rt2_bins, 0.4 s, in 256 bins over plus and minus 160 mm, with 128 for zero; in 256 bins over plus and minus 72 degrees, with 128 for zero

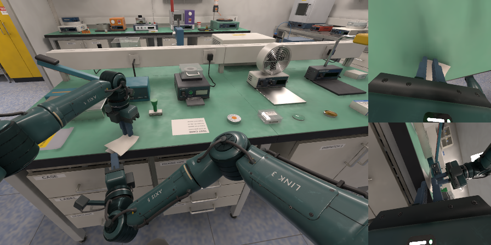R 485 161 862, 97 26 2, 0 -10 99, 14. L 618 138 863, 0 -1 -100, -53 -85 1, 14. Head -8 37. Camera 113 -12 1269, 79 -11 -60, -14 -99 0

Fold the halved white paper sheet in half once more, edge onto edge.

0 128 125 121 118 127 151 223 111 113 128 128 127 85 223 128 128
